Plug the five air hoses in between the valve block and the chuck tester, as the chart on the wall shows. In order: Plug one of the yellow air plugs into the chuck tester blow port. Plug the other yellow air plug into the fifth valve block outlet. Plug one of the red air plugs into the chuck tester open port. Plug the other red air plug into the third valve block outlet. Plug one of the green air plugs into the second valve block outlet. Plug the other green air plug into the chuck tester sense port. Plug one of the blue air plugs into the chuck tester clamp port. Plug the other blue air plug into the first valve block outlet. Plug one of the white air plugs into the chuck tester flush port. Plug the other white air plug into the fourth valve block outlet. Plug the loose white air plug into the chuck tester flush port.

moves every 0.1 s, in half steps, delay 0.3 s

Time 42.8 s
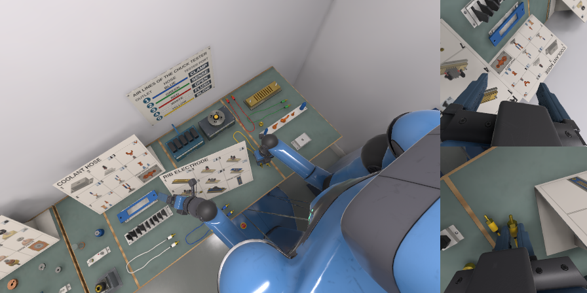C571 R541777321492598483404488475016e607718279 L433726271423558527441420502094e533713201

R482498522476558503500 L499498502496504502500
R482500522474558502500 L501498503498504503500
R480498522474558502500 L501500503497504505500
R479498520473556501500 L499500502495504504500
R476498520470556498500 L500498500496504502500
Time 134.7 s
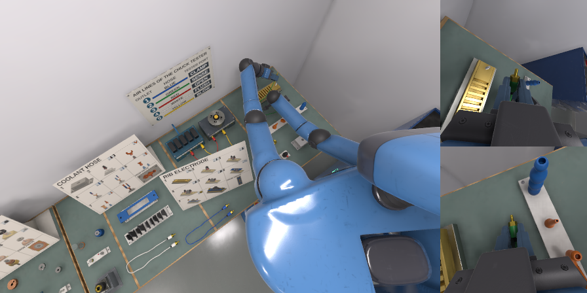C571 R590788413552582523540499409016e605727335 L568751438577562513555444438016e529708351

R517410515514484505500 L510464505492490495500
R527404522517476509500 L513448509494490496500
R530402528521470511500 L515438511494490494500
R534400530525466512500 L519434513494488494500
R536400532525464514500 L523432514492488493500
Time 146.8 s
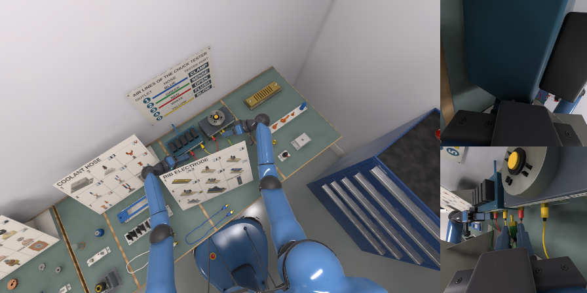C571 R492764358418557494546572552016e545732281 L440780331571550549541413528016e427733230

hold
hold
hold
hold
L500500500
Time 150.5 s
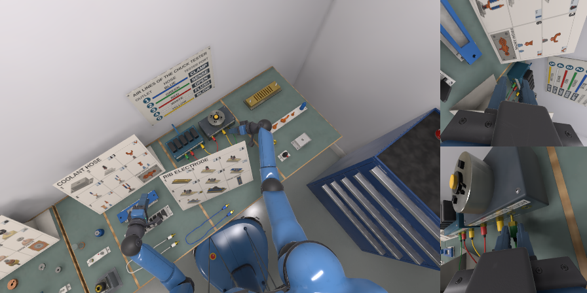C571 R502780371428566520566559546016e546734279 L401743272490557581509419558027e447757176

R498500504
hold
R499500502 L500500500
hold
R498500504
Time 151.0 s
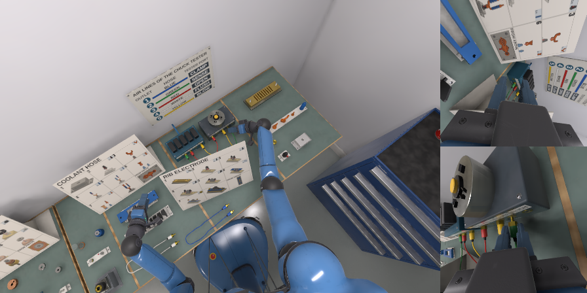C571 R501780372427566519566559546016e546733281 L401743272490557581509419558027e448757176

R494500508
R491500514
R488500516
R488500516
R489500519
R489500519
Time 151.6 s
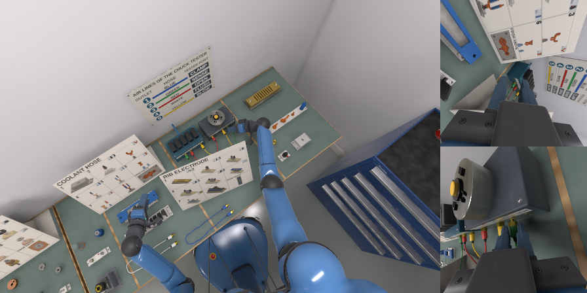C571 R500779373427566519566559546016e546731282 L401742272490557581509419558027e448757176

hold
hold
R497500505
R500500500
R502500496
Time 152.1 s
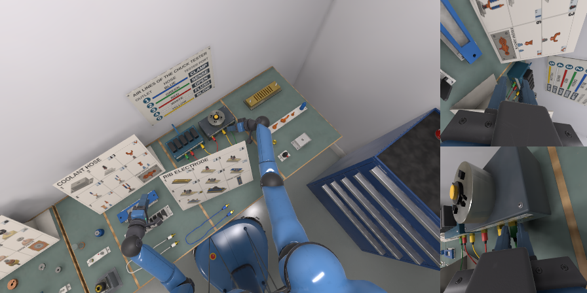C571 R500780374428567518566559546016e545729285 L401742272490557581509419558027e448757176

R503498495
hold
hold
R501498498
R500498500500498500511
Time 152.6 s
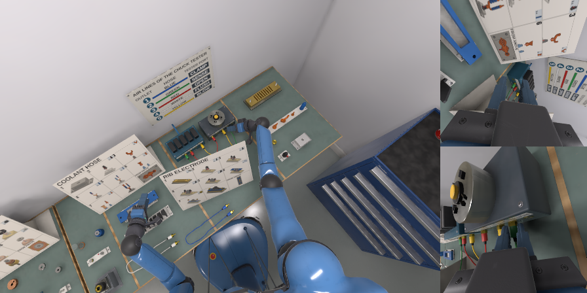C571 R500780374428566520566559546016e545731283 L401743272490558581508419558027e447757176

R500498500
hold
hold
hold
hold
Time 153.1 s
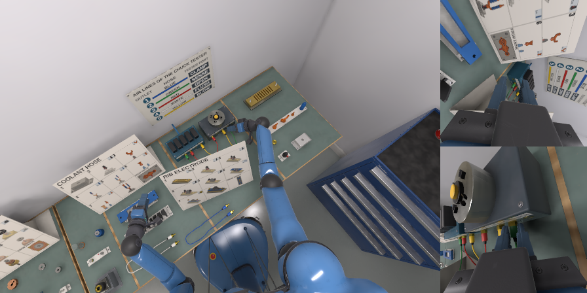C571 R500780374428566519566559547016e545730283 L401743272490557581509419558027e448757176

hold
hold
R519476502 L498500499500500500505
R536450503499502502500 L496500500498498504500
R533426500493510510500 L480504506498494510500
R522414499487518518505 L464510512497490516500
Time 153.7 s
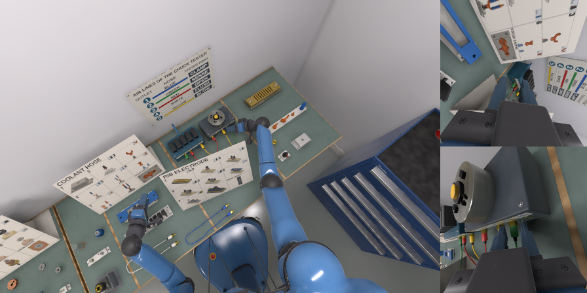C571 R500779374427566519566559547027e545730283 L401743272490557581509419558027e448757176

R509422504488520516500 L460512515497488516500
R500442509488516512500 L468508516498488514500
R496468509492508507500 L482504510500492509500
L495500502500496504500
hold
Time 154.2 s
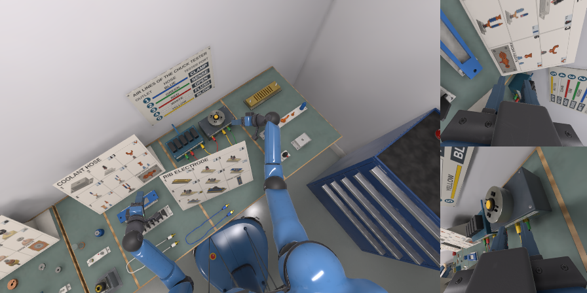C571 R507759375424560524565569533027e549732281 L393745275478558579513422561032e447757177

hold
hold
hold
hold
L500500500
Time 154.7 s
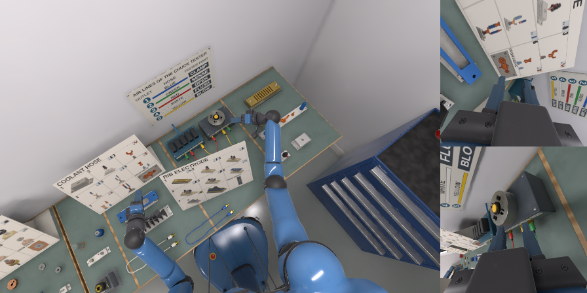C571 R506757376423559524564571530032e549731282 L392745276474557578514422562032e447757177

hold
L498502499
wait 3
B498501498
B493505493
B485510486
B478514478
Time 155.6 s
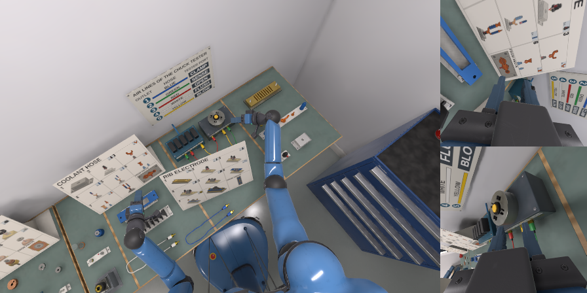C571 R506757376423559524564571530032e550731282 L392745276474557578514422562032e447757177

B471519471
B465524465
B459527460
B455530456
B453533453
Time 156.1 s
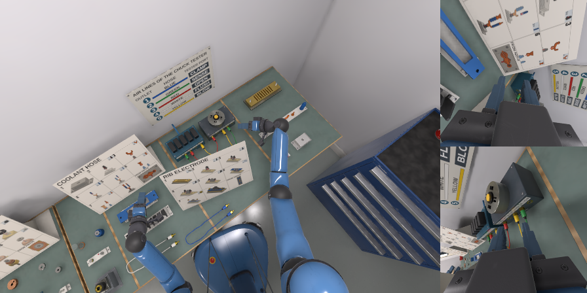C571 R518757365425559529566571525032e555731268 L397746273479557579518423561032e445757170

B451535450
R499498498 B449535448
B449535448
B450535450
B452533452
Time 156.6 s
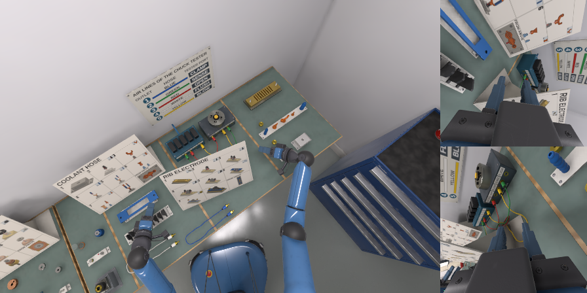C571 R544757330431559542569571514032e564731228 L409745260493557582528423557032e439757151

B456530455
B461527460
B466523465
B471519472
B478514478
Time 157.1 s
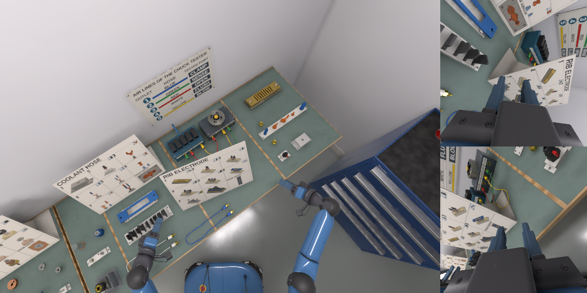C571 R566756287440559554570571501032e566731185 L420745244509557582538422550032e428757133

B485509485
B493504493
hold
hold
hold
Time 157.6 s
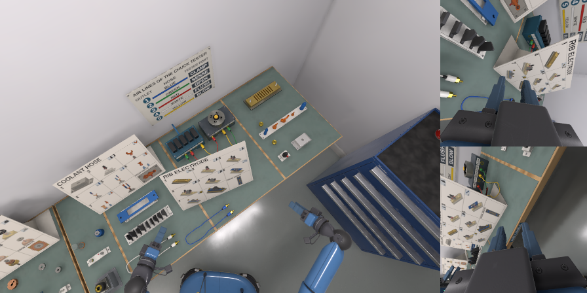C571 R574756263446559560570571493032e563732161 L424745236517557580543422546032e421757124

hold
hold
R484502498497514490500 L508500501502514502500
R466508500496526480500 L519504510503528506500
R439512498500528482500 L526508519501528506500
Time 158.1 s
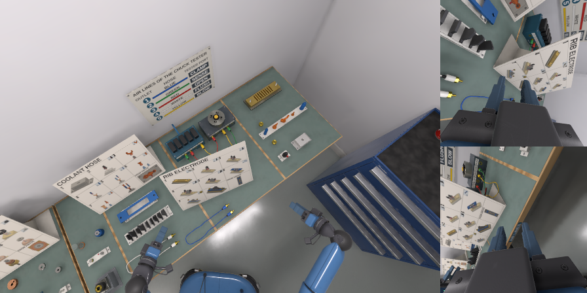C571 R574757264446559560570571493032e563731161 L425746236517557580543423546032e421757123

R417512497505524485500 L531510523500524504500
R403512494505522487500 L537510524500522502500
R398512490505522489500 L539508524500522502500
R398514490501524488500 L539510524502524504500
R400514490497526486500 L539512526502524504500
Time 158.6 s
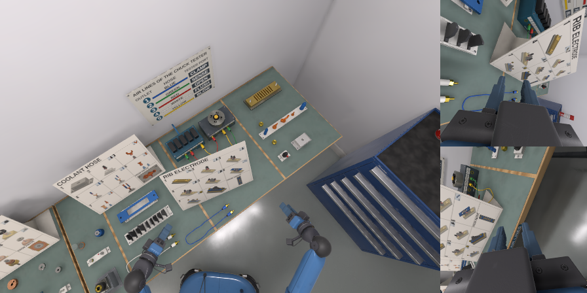C571 R561759263467565568576561479032e549743152 L430747240531557576554424536032e421756128

R400514488490526485500 L539512526502524504500
R400516484486528483500 L537512526502522504500
R402514482482530480500 L535512527504522504500
R403512480475530476500 L535512525504522504500
R403510478471530475500 L533512525504518504500
